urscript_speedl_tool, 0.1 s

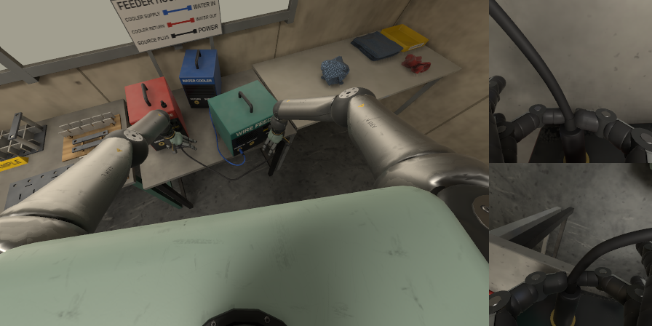R 181 803 536, 11 98 17, -70 20 -69, 3, tips 0 -11 126, 23 78 145, 0 10 130, -23 78 145. L -369 808 503, 3 99 10, -98 5 -21, 4, tips 0 12 126, 23 -78 145, 0 -10 129, -23 -83 143. Base. Camera 847, 0 89 45, 100 0 0

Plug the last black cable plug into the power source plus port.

speedl(in_tool([-0.018, -0.004, -0.005, 0.00, 0.00, 0.00]), a=5) # right
rq_move(255) # right
set_thumb([0.000, 0.000, 0.000]) # right
set_index([0.000, 0.000, 0.000]) # right
set_middle([0.000, 0.000, 0.000]) # right
set_ring([0.000, 0.000, 0.000]) # right
speedl(in_tool([-0.018, 0.007, -0.005, 0.00, -0.02, -0.02]), a=5) # left
rq_move(255) # left
set_thumb([0.000, 0.000, 0.000]) # left
set_index([0.000, 0.000, 0.000]) # left
set_middle([0.000, 0.000, 0.000]) # left
set_ring([0.000, 0.000, 0.000]) # left
set_base([0.000, 0.000, 0.00])
